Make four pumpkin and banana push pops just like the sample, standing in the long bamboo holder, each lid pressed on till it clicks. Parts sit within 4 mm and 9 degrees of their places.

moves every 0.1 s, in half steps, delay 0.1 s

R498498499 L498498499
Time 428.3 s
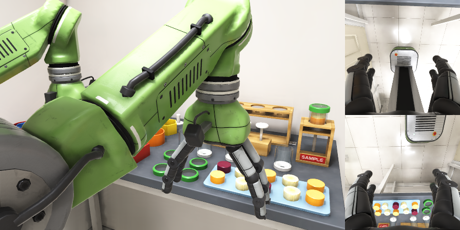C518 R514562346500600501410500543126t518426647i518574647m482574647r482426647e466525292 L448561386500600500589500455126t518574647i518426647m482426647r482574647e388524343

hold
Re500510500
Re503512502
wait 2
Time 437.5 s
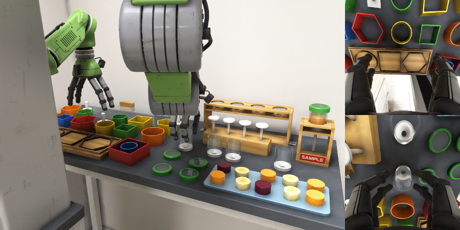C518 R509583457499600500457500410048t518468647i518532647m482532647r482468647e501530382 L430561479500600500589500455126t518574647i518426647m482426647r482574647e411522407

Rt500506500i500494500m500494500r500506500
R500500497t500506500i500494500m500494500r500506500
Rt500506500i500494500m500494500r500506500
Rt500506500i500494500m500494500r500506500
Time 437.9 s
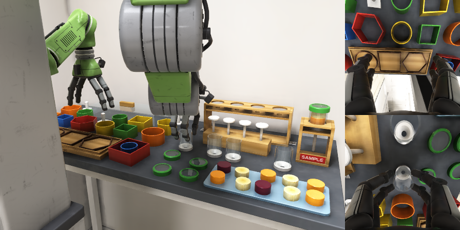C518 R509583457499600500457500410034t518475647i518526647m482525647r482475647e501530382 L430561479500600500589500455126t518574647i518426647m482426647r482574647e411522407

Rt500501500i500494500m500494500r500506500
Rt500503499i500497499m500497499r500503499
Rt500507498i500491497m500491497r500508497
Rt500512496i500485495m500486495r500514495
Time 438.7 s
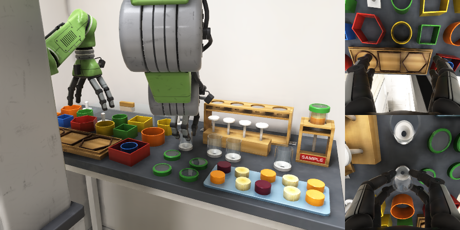C518 R509583457499600500457500410026t519480647i518522647m482521647r482480646e501530382 L430561479500600500589500455126t518574647i518426647m482426647r482574647e411522407

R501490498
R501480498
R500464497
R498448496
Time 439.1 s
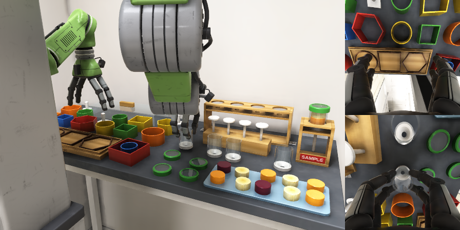C518 R509581457499600500457500410026t519480647i518522646m482521647r482480646e501530382 L430561479500600500589500455126t518574647i518426647m482426647r482574647e411522407

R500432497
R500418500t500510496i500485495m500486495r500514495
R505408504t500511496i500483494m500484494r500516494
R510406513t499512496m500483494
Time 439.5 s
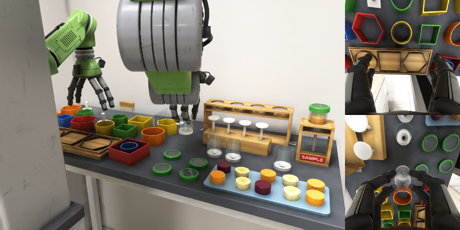C518 R509567457499600501457500410026t519480647i518521646m482521647r482480646e501524383 L430561479500600500589500455126t518574647i518426647m482426647r482574647e411522407

R527416531i500482494
R543432546t499510496i500485495m500486495r500514495
R554456560500498500500t500508497i500488496m500489496r500511496
R561478568t500509497i500487496m500488496r500512496
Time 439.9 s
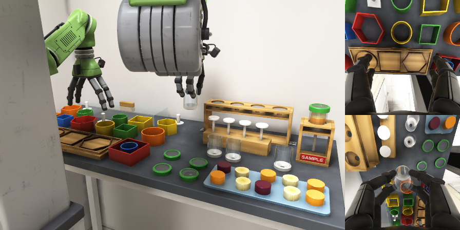C518 R515549464499600500457500410025t519480646i518521646m482520646r482480646e504511392 L430561479500600500589500455126t518574647i518426647m482426647r482574647e411522407

R564490571i500485495m500486495r500514495e532456566 Le500502500
R564492568t499511496i500484494m500484494r500516494
R559494564t499512496i500483494
R554498560
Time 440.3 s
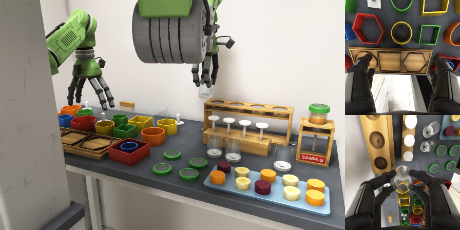C518 R529546479499600499457499410025t519480646i518521646m482520646r482480646e511502408 L430561479499600500589500455126t518574647i518426647m482426647r482574647e411522407

R542508551
R528522535
R516526518
R508522506 L500498497
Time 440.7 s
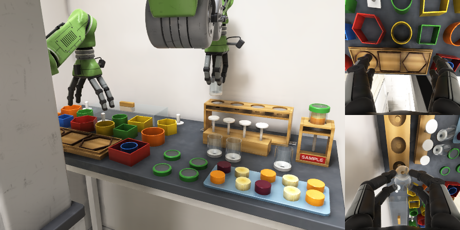C518 R538548491499600499457499409025t519480646i518521646m482520646r482480646e516497419 L430561479499600500589500455126t518574647i518426647m482426647r482574647e411522407

R503518500503500500500t500510497i500486496m500486496r500514496
R501514498t500508498i500488497m500489497r500511497
R500508497
Rt499508497
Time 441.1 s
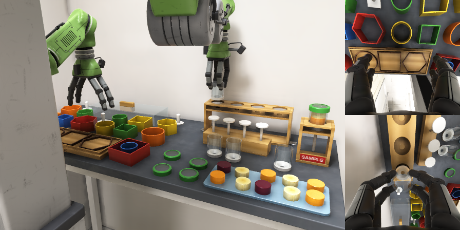C518 R539552492499600500457500410025t519480647i518521647m482521646r482480646e517499419 L430561479500600500589500455126t518574647i518426647m482426647r482574647e411522407

hold
hold
R500500497
R502500497
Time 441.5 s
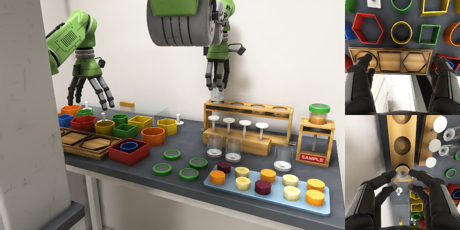C518 R539553492499600500457500409025t519480646i518521647m482521647r482480646e517500419 L430561479499600500589500455126t518574647i518426647m482426647r482574647e411522407

R502502497
R502504497
R500504497
R500506497
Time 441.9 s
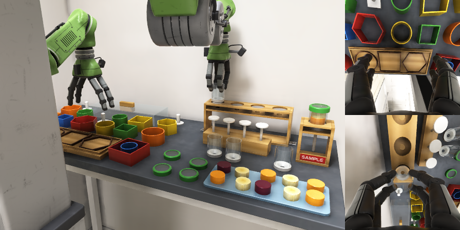C518 R540553492499600500458500409025t519480646i518521647m482521647r482480646e517500419 L430561479500600500589500455126t518574647i518426647m482426647r482574647e411522407

R500508497
R500510497
R500512497
R500512497
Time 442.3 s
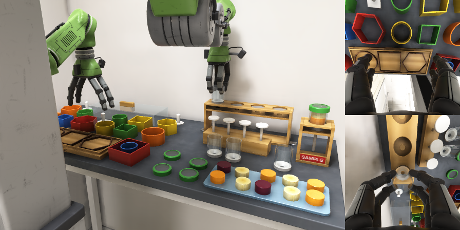C518 R540555492499600500457500410025t519480646i518521647m482521647r482480646e517501419 L430561479500600500589500455126t518574647i518426647m482426647r482574647e411522407

R500512497
R500514497i501486495m501487496r501512496
R500516497t500509497i501484494m501485495r501513495
R500516497t500511496i501482493m501483494r501515495
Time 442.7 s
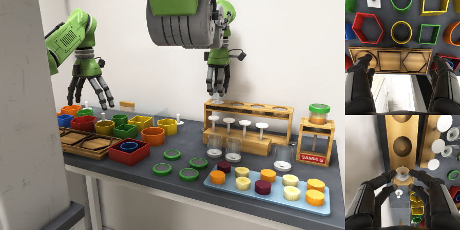C518 R540557492499600501457500410025t519481646i518522647m482521647r482481646e517502419 L430561479500600500589500455126t518574647i518426647m482426647r482574647e411522407

R500502500t499508498i501487496m501488496r501511497
Rt499508497i501487496m501488496r501512496
Rt499509497i501485495m501486495r501514495
Rt499511496i501483494m501484494r501516494
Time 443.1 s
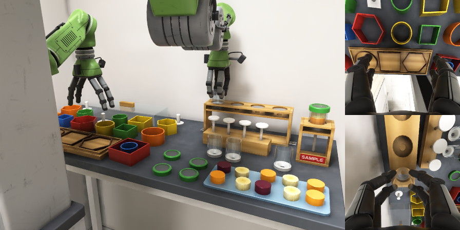C518 R540559492499600500457500410025t519480646i518521646m482521646r482480646e517503419 L430561479500600500589500455126t518574647i518426647m482426647r482574647e411522407

Rt500507498i501489497m501490497r501510497
Rt500502499i500496499m500497499r500503499
Rt500499500i500501500m500501500r500499500
Rt500499500i500501500m500501500r500499500
Rt500498500i500502500m500502500r500498500
Rt500498500i500502500m500502500r500498500
Rt500494500i500506500m500506500r500494500
Rt499489500i500510500m500511500r500489500
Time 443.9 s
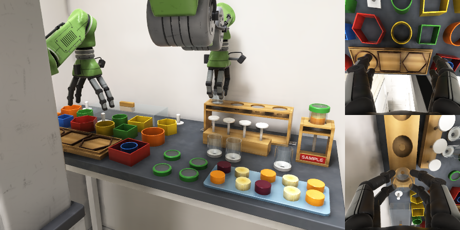C518 R540559492499600500457500410031t519477646i518524647m482523646r482477647e517503419 L430561479500600500589500455126t518574647i518426647m482426647r482574647e411522407

Rt500491500i500508500m500509500r500491500
Rm500505500
Rt500499500i500501500
hold
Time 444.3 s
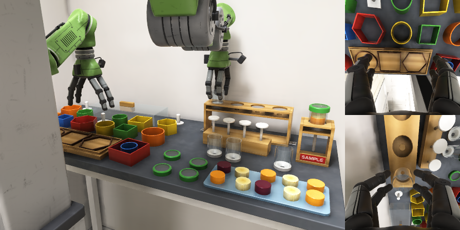C518 R540559492499600500457500410049t519467647i518533647m482532647r482467647e517503419 L430561479500600500589500455126t518574647i518426647m482426647r482574647e411522407

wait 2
R501490498
R501482498
R500472497
R498466496
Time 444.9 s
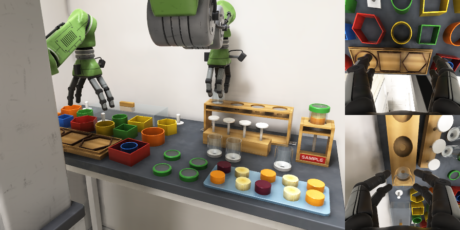C518 R540557492499600501457500410049t518467647i518532647m482532647r482467647e517502419 L430561479500600500589500455126t518574647i518426647m482426647r482574647e411522407

R496456486
R493452469
R489470440
R484494411
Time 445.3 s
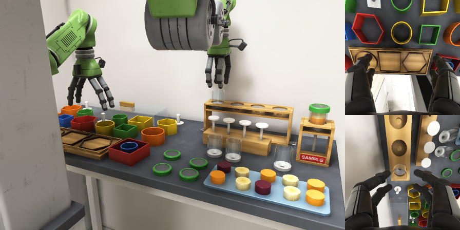C518 R539548488499600501457501410049t518467647i518532647m482532647r482467647e516500417 L430561479500600500589500455126t518574647i518426647m482426647r482574647e411522407

R481508398
R479512397
R479514400
R478516401
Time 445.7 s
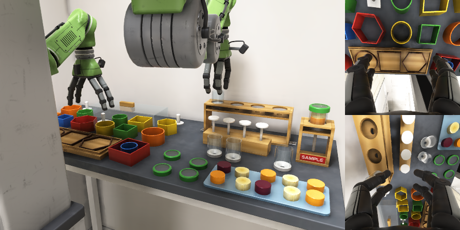C518 R535549466499600502457502410049t518467647i518532647m482532647r482467647e512507398 L430561479500600500589500455126t518574647i518426647m482426647r482574647e411522407

R480530408
R486548418
R490568441
R494578465497502500500
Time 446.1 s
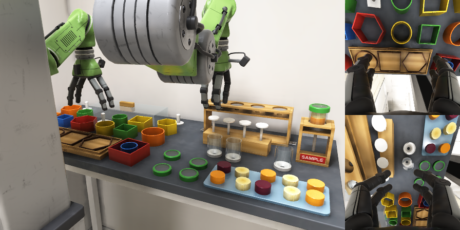C518 R531557448499600502457501410049t518467647i518532647m482532647r482467647e506514380 L430561479500600500589500455126t518574647i518426647m482426647r482574647e411522407

R496572482
R498560493
R498542496
R498524496
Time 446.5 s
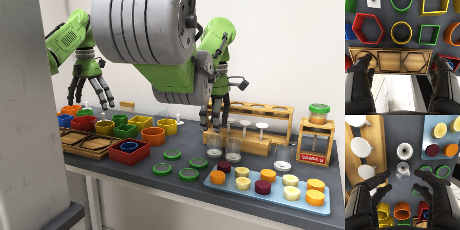C518 R531572445499600500457499410049t518467647i518532647m482532647r482467647e504523375 L430561479499600500589500455126t518574647i518426647m482426647r482574647e411522407

hold
R500500497
hold
hold
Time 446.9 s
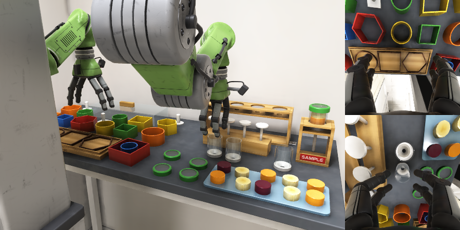C518 R530574445499600500457500410049t518467647i518532647m482532647r482467647e504524374 L430561479500600500589500455126t518574647i518426647m482426647r482574647e411522407

R501504498t500501500i500499500m500499500r500501500
R501510498
R500518497t500504499i500493499m500493499r500507499
R500524497t500501500i500499500m500499500r500501500
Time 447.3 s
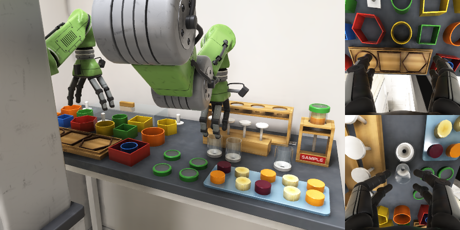C518 R531576445499600500457500410048t518468647i518532647m482532647r482468647e504525374 L430561479499600500589500455126t518574647i518426647m482426647r482574647e411522407

R501528498
R501526498i500502500r500499500
R501520498i500501500m500501500
R500512497
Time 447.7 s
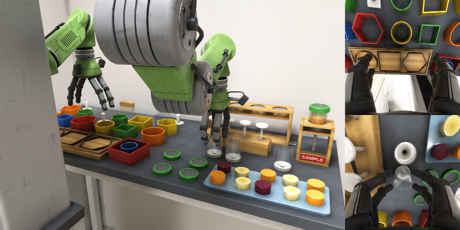C518 R531582445499600500457500410045t518469647i518530647m482530647r482470646e504527374 L430561479499600500589500455126t518574647i518426647m482426647r482574647e411522407

R500506497
hold
hold
R498498499500498500500t500503500i500497500m500497500r500502500
Rt500505500i500495500m500495500r500504500
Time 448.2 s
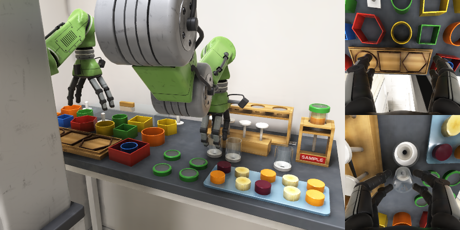C518 R531583445499600500457500410045t518469647i518530646m482530646r482470646e504528373 L430561479499600500589500455126t518574647i518426647m482426647r482574647e411522407

Rr500504500
Rt500505500i500495500m500495500r500504500
Rt500505500i500495500m500495500r500504500
Rt500505500i500495500m500495500r500504500
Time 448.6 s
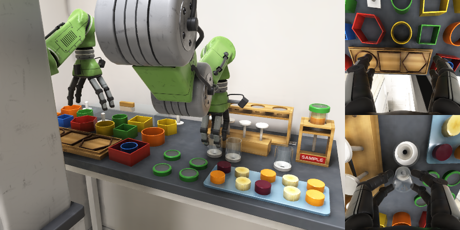C518 R531583445499600500457500410035t518474646i518526646m482526646r482474646e504528374 L430561479499600500589500455126t518574647i518426647m482426647r482574647e411522407

Rt500505500i500495500m500495500r500504500
Rt500499500i500495500m500501500r500504500
Rt500502499i500497499m500496499r500503499
Rt500507498i500491497m500490497r500509498
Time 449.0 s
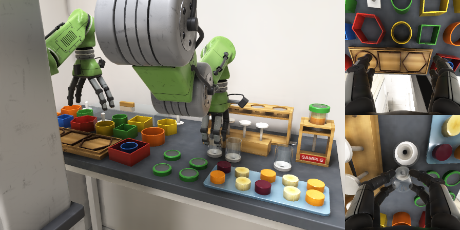C518 R531583445499600500457500410028t519478647i518522647m482523647r482477647e504528374 L430561479499600500589500455126t518574647i518426647m482426647r482574647e411522407

Rt500512496i500485494m500483494r500515495
Rt500512496i500484494m500483494r500516494
hold
Ri500486495r500515495
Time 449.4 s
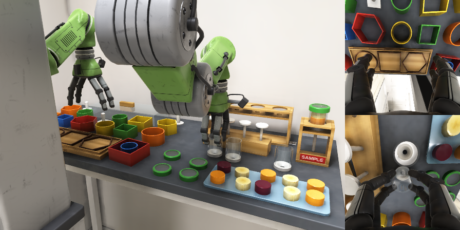C518 R531583445499600500457500410024t519480646i518520646m482521646r482478646e504528374 L430561479499600500589500455126t518574647i518426647m482426647r482574647e411522407

hold
hold
R500490497
R500480497
R500464497
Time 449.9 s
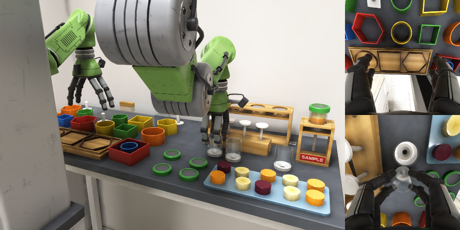C518 R531582445499600500457500410024t519480646i518520646m482521646r482479646e504527373 L430561479499600500589500455126t518574647i518426647m482426647r482574647e411522407

R498450499
R497434498
R497422498500500500500
R503412502
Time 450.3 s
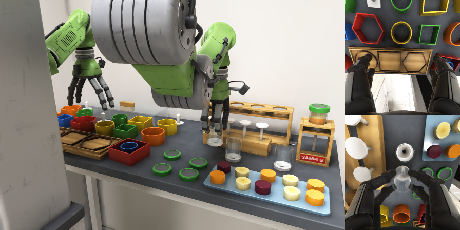C518 R531572445499600501457500410024t519480646i518520646m482521646r482479646e504524374 L430561479499600500589500455126t518574647i518426647m482426647r482574647e411522407

R510410513
R521418532
R533432549
R543454565
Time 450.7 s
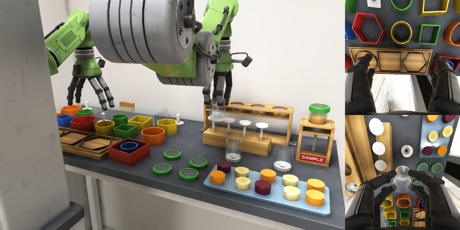C518 R533553448499600501457500410024t519480646i518520646m482521646r482479646e507513380 L430561479500600500589500455126t518574647i518426647m482426647r482574647e411522407

R548474575e536464577 Le500502500
R549486577
R550488575
R549490574
